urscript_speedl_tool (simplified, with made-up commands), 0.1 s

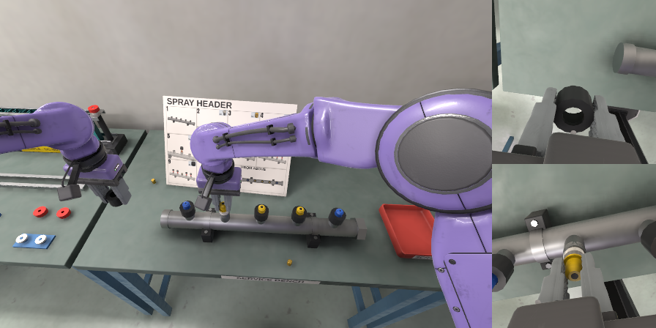R -59 493 329, 0 100 0, 100 0 -8, 18. L -313 444 319, 0 100 0, 100 0 -8, 37. Base. Head 5 46. Camera 626, 0 72 69, 100 0 0

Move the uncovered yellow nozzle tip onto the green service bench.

right: speedl(in_tool([0.001, 0.000, -0.063, 0.00, 0.00, 0.00]), a=5)
right: rq_move(254)
left: speedl(in_tool([0.000, 0.000, 0.000, 0.00, 0.00, 0.00]), a=5)
left: rq_move(181)
set_base([0.000, 0.000, 0.00])
set_head([0.00, 0.00])
